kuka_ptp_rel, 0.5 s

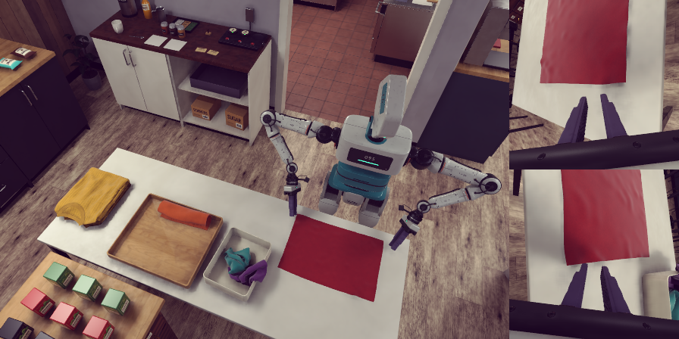R joints 43 96 -101 137 -18 -26 27, 324 -299 42, 62 28 -74, 79 -23 57, 26. L joints 64 87 -122 140 -13 -37 22, 332 248 43, 61 -29 -74, -79 -21 -57, 26. Torso joints 404. Base. Camera 1398 -112 1721, -59 -23 -77, -36 93 -1

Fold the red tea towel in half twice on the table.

R: PTP_REL {A1 4.77, A2 -7.60, A3 20.37, A4 -5.23, A5 58.27, A6 -11.69, A7 -45.83}
R: GRIP(41.0)
L: PTP_REL {A1 15.31, A2 -8.21, A3 8.35, A4 -6.77, A5 46.48, A6 -5.55, A7 -29.60}
L: GRIP(41.1)
